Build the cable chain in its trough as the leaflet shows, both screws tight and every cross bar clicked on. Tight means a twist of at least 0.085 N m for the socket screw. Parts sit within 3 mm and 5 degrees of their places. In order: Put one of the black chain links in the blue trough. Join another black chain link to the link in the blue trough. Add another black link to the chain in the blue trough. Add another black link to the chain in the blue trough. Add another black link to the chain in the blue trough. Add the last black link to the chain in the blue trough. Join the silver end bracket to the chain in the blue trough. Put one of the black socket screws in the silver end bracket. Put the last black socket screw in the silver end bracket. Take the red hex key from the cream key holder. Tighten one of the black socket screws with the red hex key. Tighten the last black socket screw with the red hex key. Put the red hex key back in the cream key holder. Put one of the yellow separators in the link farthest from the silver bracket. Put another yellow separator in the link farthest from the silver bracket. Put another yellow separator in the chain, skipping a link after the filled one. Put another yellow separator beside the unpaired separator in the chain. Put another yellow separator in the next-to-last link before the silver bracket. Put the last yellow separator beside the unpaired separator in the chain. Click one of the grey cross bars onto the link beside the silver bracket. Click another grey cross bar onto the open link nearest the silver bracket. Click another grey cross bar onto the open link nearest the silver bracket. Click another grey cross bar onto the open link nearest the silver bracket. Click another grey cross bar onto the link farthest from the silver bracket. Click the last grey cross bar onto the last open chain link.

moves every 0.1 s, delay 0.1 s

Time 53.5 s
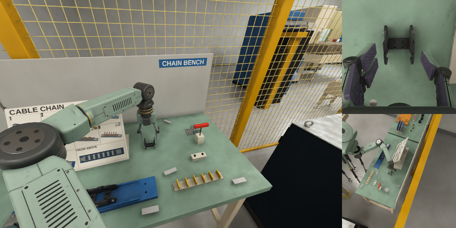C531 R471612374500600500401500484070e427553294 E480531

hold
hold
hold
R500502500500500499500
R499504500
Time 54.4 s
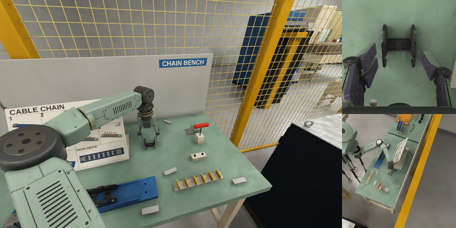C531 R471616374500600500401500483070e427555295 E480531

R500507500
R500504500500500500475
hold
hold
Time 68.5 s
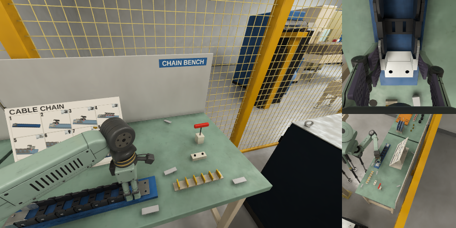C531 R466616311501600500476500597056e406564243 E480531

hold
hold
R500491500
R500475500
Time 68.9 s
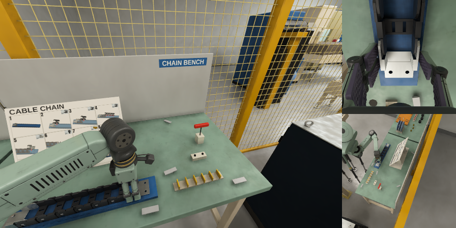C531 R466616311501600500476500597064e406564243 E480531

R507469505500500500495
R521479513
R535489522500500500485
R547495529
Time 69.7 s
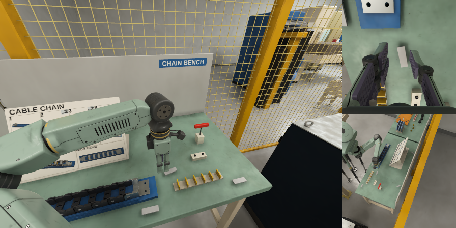C531 R494606329500600499476501597034e417552276 E480531

R554507534501499499488e537511560
R552510533501499499500e539507550
R546511529
R539512524
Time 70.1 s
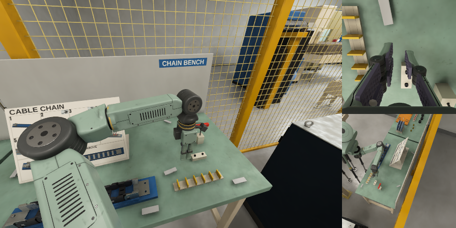C531 R517609343500600499475501597019e434554302 E480531

R528513518
R514513510
R505510504
hold
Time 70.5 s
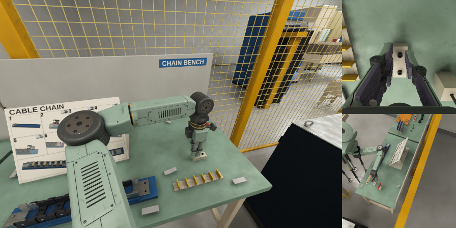C531 R527614349500600499475501597019e444556312 E480531

hold
hold
R499502501
R499505501
R499507501
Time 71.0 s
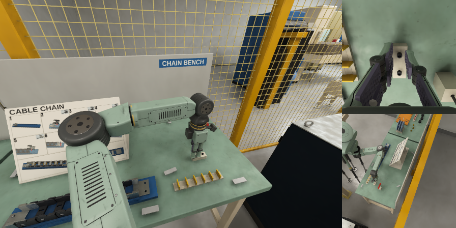C531 R527615350500600500475500597019e444556312 E480531

R500507500
R500505500
hold
R500501500
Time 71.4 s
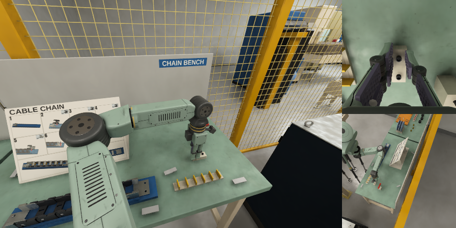C531 R527618350500600500475500597019e444558313 E480531

hold
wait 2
R500500500500500500488
hold
hold
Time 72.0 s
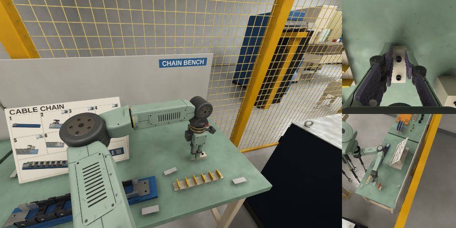C531 R527618350500600500475500597018e444558313 E480531

hold
hold
hold
R500490500
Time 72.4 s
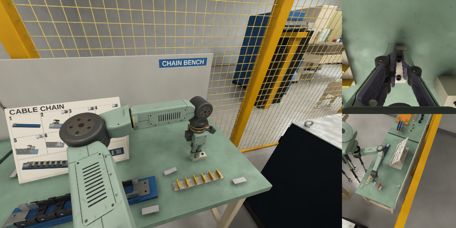C531 R527618350500600500475500597008e444558313 E480531

R500474500
R493469495500506500500
R481476486500517500500
R468486476500528501500
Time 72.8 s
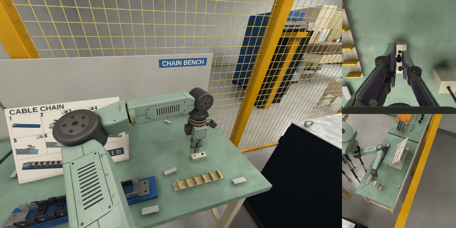C531 R524608348500600500482500598008e443554311 E480531

R458493468500537500500
R453497464499542500500
R450500462499544501500e458519459
R451502462499544501500e461509450
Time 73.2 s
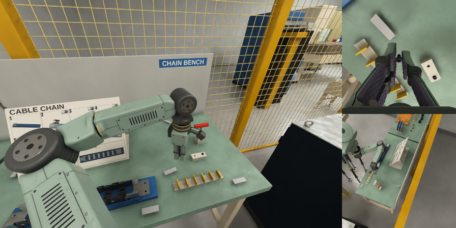C531 R504605332500600501544499590008e423561293 E480531

R452504463499543501500e463503441
R454506465499541501500e469501438
R459508469499537500500e477502441
R465509473499532500500e482506447
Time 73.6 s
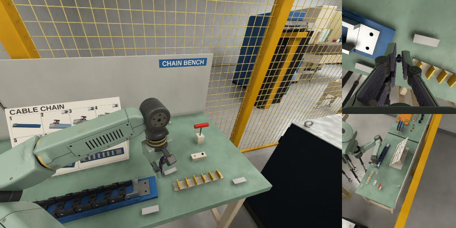C531 R484608318500600501587499549008e410563268 E480531

R473510478499525500500e488510460
R483511486499516501500e494504474
R492511494499507501500e498496485
R497508498e500494493
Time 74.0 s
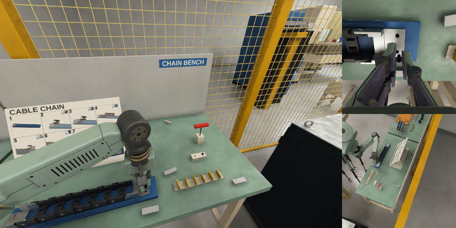C531 R476612311501600500597499525008e407565256 E480531

R499504500500501500500
hold
R500500500
hold
R500501500
R500502500
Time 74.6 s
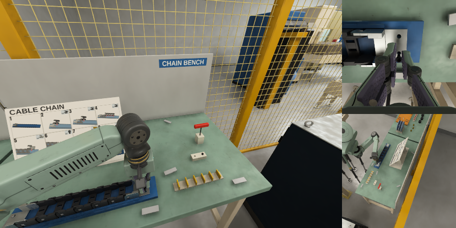C531 R476613311500600500597500524008e407564254 E480531

R501503500
R501504500
R500505500
R500506500
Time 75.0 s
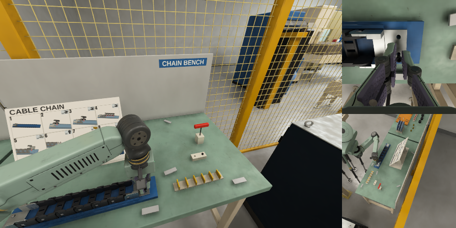C531 R476614311500600500597500524008e407565254 E480531

R500506500
R500505500
hold
R500501500
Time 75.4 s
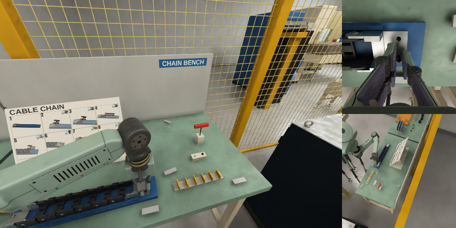C531 R476617311500600500597500524008e406566254 E480531

hold
hold
R500501500500500500507
hold
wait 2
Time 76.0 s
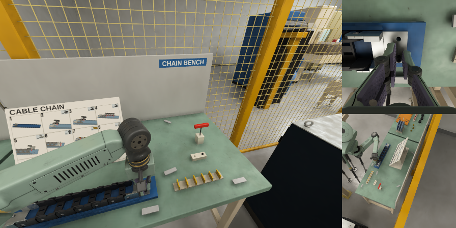C531 R476617311500600500597500524012e406566254 E480531

hold
hold
R500485500
R502472502
R514474510
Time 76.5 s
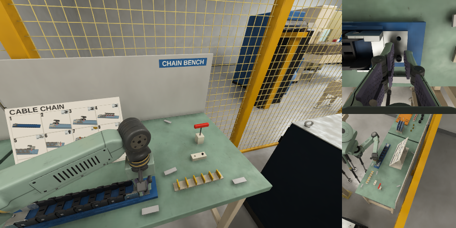C531 R476615311501600500597499524015e407565254 E480531

R528484520
R541491530e522475553
R550496534500500500503e530475560
R554499537e536482563
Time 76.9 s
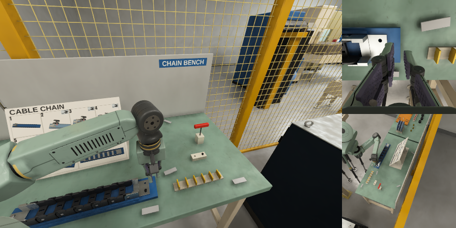C531 R487607319500600500597500524015e412556269 E480531

R554501538e537501566
R554503538e540508562
R553505537
R553507537
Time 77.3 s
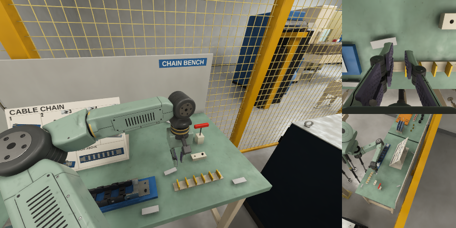C531 R510607335500600499597500524018e429554297 E480531

R550509535501499500500
R543511531
R535511524
R521512515
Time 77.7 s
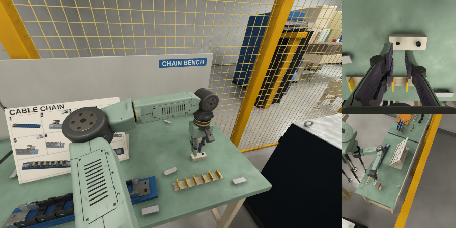C531 R531610350499600499597501525018e449554314 E480531

R510512508
R503508503
hold
hold
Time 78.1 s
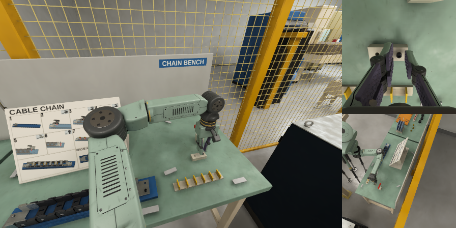C531 R538615354500600500597500525018e455556319 E480531

hold
R499503500
R499505500
R500507500
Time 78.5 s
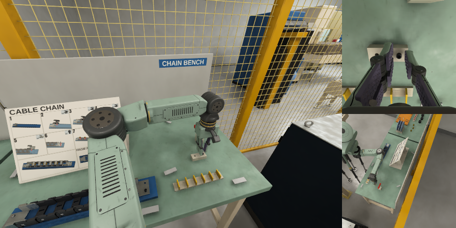C531 R537616354500600500597500525018e454557319 E480531

R500507500
R500505500
R500503501
hold
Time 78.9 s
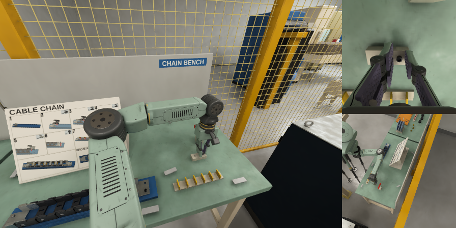C531 R537618354500600500597500525018e454558319 E480531

R500500500
hold
hold
R500500500500500500489
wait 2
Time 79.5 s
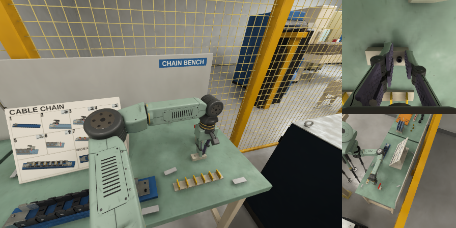C531 R537618354500600500597500525016e454558319 E480531

hold
hold
hold
R500497500500500500497
R500483500
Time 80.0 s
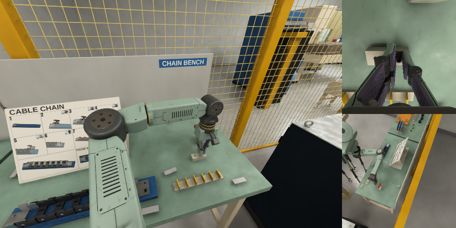C531 R537618354500600500597500525009e454558319 E480531

R498469499
R488471493
R475482486
R461491479
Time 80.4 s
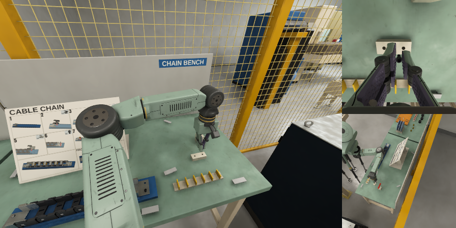C531 R534608352500600500597500525009e453554317 E480531

R452494474
R449497471
R448500471
R448502472
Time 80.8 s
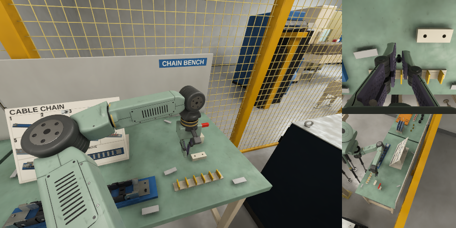C531 R514605341500600501597500525009e435553303 E480531

R447503471
R449504471e464512450
R450506472e468513448
R456507475e474515453
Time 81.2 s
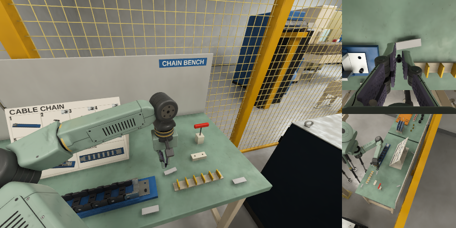C531 R491606329500600501597499525009e418558283 E480531

R462508479e481515459
R470509483
R478510487
R488510493
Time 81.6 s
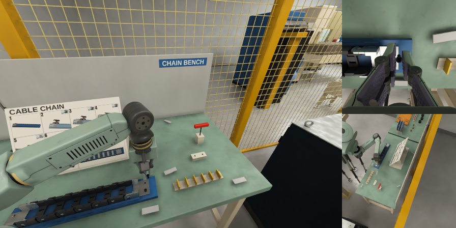C531 R475610320500600501597500525009e408566261 E480531

R495510498
hold
R500502500
hold
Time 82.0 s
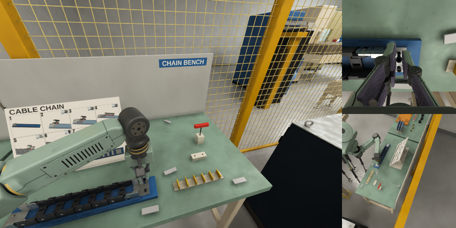C531 R474613319500600500597500525009e407567260 E480531

hold
R500501501
R500503501
R500504500
R500504500
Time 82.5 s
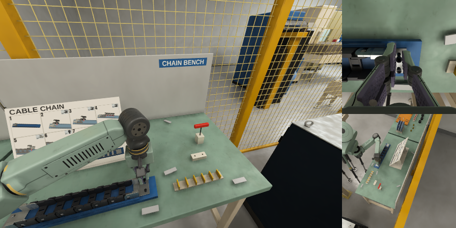C531 R474614319500600500597500525009e407568260 E480531

R500505500
R500506500
R500506500
R500504500
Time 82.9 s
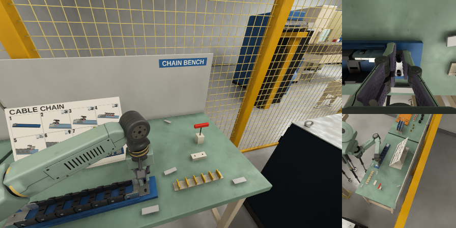C531 R474616319500600500597500525009e407569260 E480531

hold
R500501500
hold
hold
R500501500500500500506
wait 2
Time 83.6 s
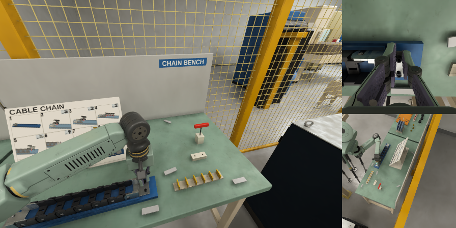C531 R474617319500600500597500525009e407569260 E480531

hold
hold
hold
R500485500
R502472502500500500505
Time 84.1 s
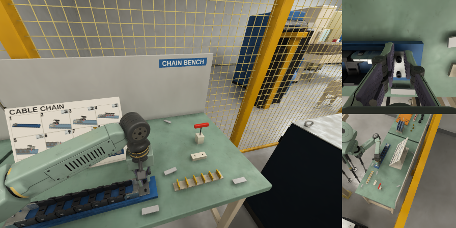C531 R474617319500600500597500525015e407569260 E480531

R512470511
R523476521500500500526
R535479532
R543479539500500500532
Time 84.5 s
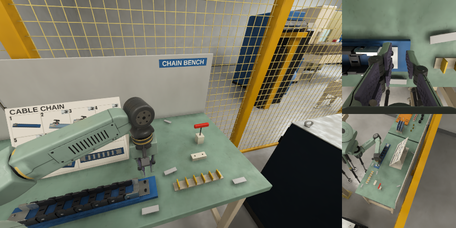C531 R479606324500600500597500525026e410562268 E480531

R547480542e536475554
R548481543500500499531
R547482544
R547484544501500500530
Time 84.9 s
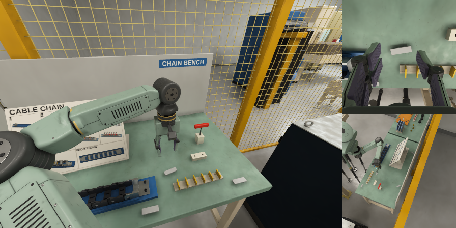C531 R498597341500600499597500525061e425552291 E480531

R548486544
R547488543501499500515
R548488544
R545491542
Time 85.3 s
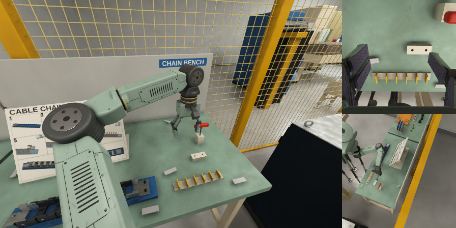C531 R519590360500600499597501525094e447548310 E480531

R540494537
R532499530
R520505520
R509508510
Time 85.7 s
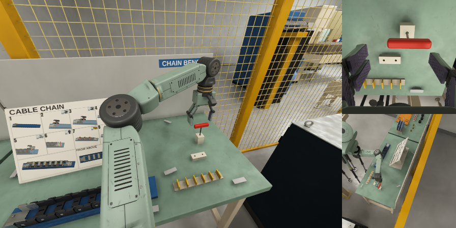C531 R538587377500600498597501525094e471548322 E480531

R502507505
R500503502
hold
hold
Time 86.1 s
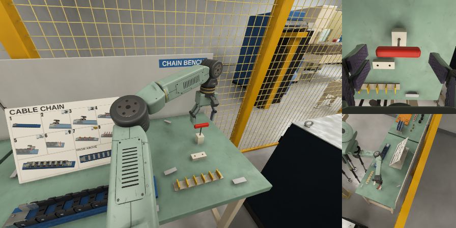C531 R539590379500600499597500526094e472549322 E480531

R499502499502501499500
R499505498503501499500
R499511498
R500516499
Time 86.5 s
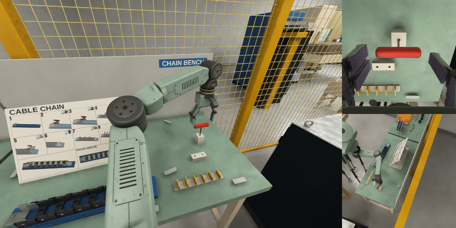C531 R539591378501600502597499525094e469550322 E480531

R500515501
R499511500
R499507500
R500504500500500500476
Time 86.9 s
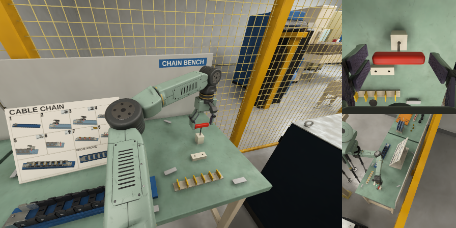C531 R539596378501600502597499525094e468552322 E480531

hold
hold
R500500500
hold
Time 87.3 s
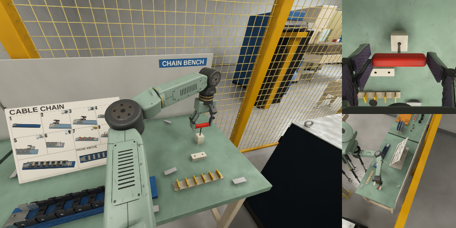C531 R539597378501600502597499525082e468553323 E480531

hold
R500497500
R500480500
R500461500
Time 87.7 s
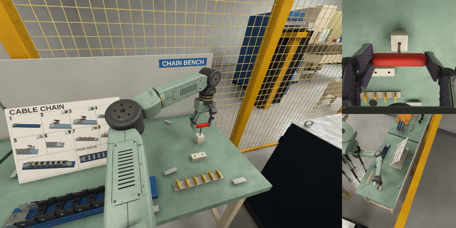C531 R539597378500600502597499525079e468552322 E480531

R500451500
R499455499500498500500
R494470493500487500500
R488488486500474500500e486484487
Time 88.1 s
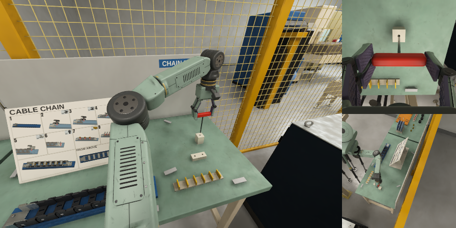C531 R538577378501600502596498528079e472543319 E480531

R483498481500464500500e477493488
R480501477499458500500e473498489
R478502476499454500500e472503490
R478501476499453500500e473501488
